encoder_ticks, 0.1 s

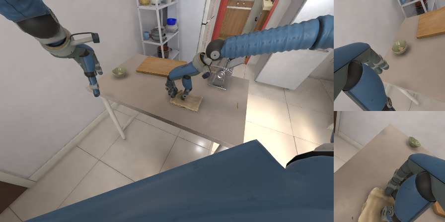R joints 116 61 53 116 -91 -36 9, 611 -271 31, -1 0 -100, 71 71 -1, 37, tips 27 44 198, 37 105 199, 7 108 200, -22 108 194. L joints 154 -16 4 110 30 -6 -14, 697 136 167, 0 0 -100, -100 0 0, 154, tips 26 17 196, 37 -167 198, 7 -168 200, -22 -169 194. Torso joints 101. Camera 93 -28 523, 63 -21 -75, -32 -95 0
3363,2743,2650,3369,1014,1644,2148,37,27,44,198,37,105,199,7,108,200,-22,108,194,3800,1865,2098,3301,2392,1975,1891,154,26,17,196,37,-167,198,7,-168,200,-22,-169,194,101

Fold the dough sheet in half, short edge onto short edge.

3362,2735,2649,3365,1011,1643,2153,54,27,33,199,37,118,201,7,111,200,-22,111,194,3800,1866,2097,3301,2392,1975,1891,154,26,17,196,37,-167,198,7,-168,200,-22,-169,194,101
